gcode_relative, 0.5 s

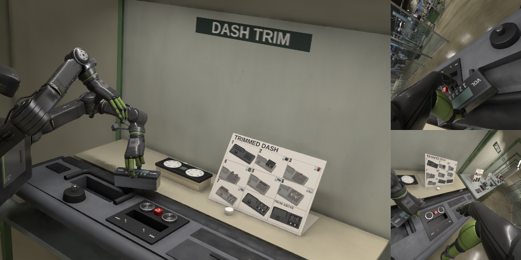R 421 71 384, 0 0 -100, 100 0 0, 96, tips 15 -12 123, 21 106 124, 4 106 125, -13 107 122, -28 104 102. L 491 233 110, 26 4 -97, 10 99 6, 48, tips 15 -14 125, 23 -76 125, 6 -76 125, -10 -42 56, -22 -42 51. Base. Camera 879 -1397 887, -9 94 -33, 99 13 8

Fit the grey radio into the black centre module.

T1 G91 G1 X0.3 Y0.0 Z-0.1
T2 G91 G1 X48.1 Y-108.8 Z0.8 A1.4 B0.0 C-13.9 S32.9
